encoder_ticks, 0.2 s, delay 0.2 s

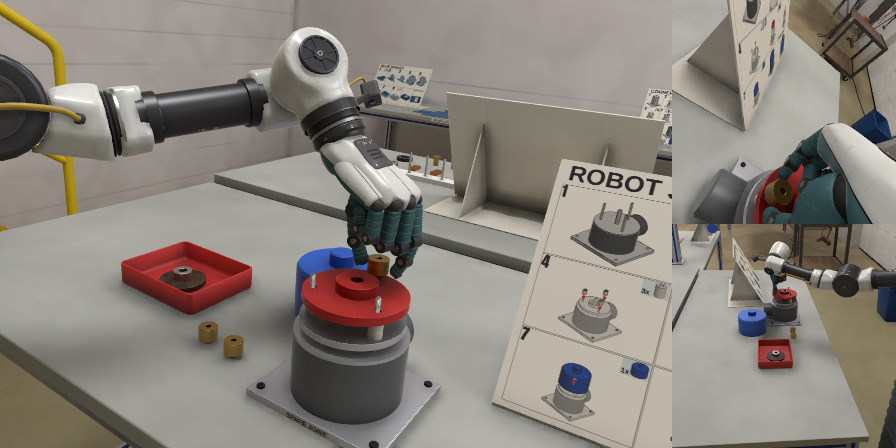R joints 69 28 30 -23 -83 65, 567 -623 152, 0 0 -100, 0 -100 0, 17, tips 15 24 124, 15 70 125, 6 43 72, -10 41 62, -21 39 57. Torso joints 337. Base. Camera 80 -902 387, 77 54 -33, 60 -80 8
2835,2369,2387,1789,1107,2790,17,15,24,124,15,70,125,6,43,72,-10,41,62,-21,39,57,337,0,0,2048

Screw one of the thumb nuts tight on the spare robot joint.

2698,2428,2631,1990,1120,2514,18,15,25,124,15,69,125,6,43,74,-10,41,64,-21,39,59,337,0,0,2048
